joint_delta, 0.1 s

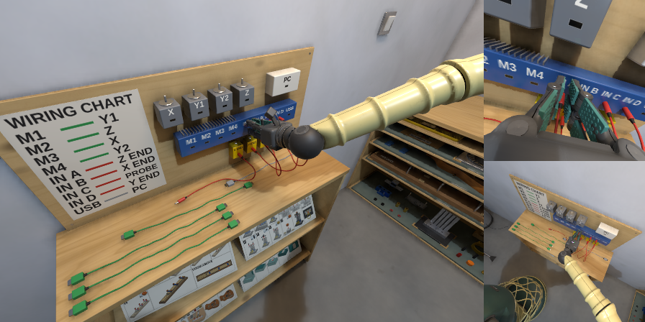R joints 127 58 38 128 7 57 111, 787 -289 1005, 96 0 -29, 0 -100 0, 11. Torso joints 580. Camera 278 96 1387, 64 -42 -64, -55 -84 1

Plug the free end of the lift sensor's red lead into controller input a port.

R497496502493499500502489
